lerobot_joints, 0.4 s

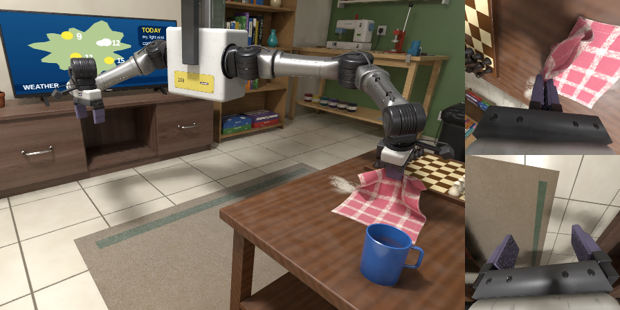R joints 53 41 -50 121 73 -115 67, 438 -200 129, 0 0 -100, 0 -100 0, 94. L joints 71 98 -88 71 85 -93 53, 216 798 105, -37 6 -93, 91 -16 -38, 3. Torso joints 66. Camera 1085 820 437, -79 -49 -37, -54 84 4
{"right_j1.pos": 53.5, "right_j2.pos": 41.0, "right_j3.pos": -49.6, "right_j4.pos": 121.1, "right_j5.pos": 72.7, "right_j6.pos": -115.1, "right_j7.pos": 66.5, "right_grip.pos": 100, "left_j1.pos": 71.0, "left_j2.pos": 98.4, "left_j3.pos": -87.6, "left_j4.pos": 70.9, "left_j5.pos": 84.8, "left_j6.pos": -93.3, "left_j7.pos": 53.2, "left_grip.pos": 3, "t1.pos": 65.7}

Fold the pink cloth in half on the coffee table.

{"right_j1.pos": 53.5, "right_j2.pos": 41.0, "right_j3.pos": -49.5, "right_j4.pos": 121.1, "right_j5.pos": 72.7, "right_j6.pos": -115.1, "right_j7.pos": 66.5, "right_grip.pos": 100, "left_j1.pos": 70.1, "left_j2.pos": 93.5, "left_j3.pos": -86.5, "left_j4.pos": 67.3, "left_j5.pos": 81.8, "left_j6.pos": -97.7, "left_j7.pos": 54.7, "left_grip.pos": 3, "t1.pos": 65.8}
